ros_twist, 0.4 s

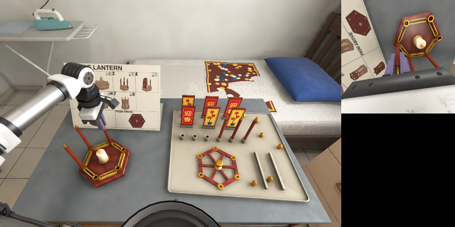R 650 261 150, 1 1 -100, -100 0 -1, 11. Base. Head 0 47. Camera 250 0 645, 68 0 -73, 0 -100 0

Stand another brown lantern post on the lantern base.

twist: {linear: {x: 0.000, y: 0.000, z: -0.023}, angular: {x: 0.00, y: 0.00, z: 0.00}}
gripper: {position: 0.000}
cmd_vel: {linear: {x: 0.000, y: 0.000}, angular: {z: 0.000}}
head: {pan: 0.00, tilt: 0.00}
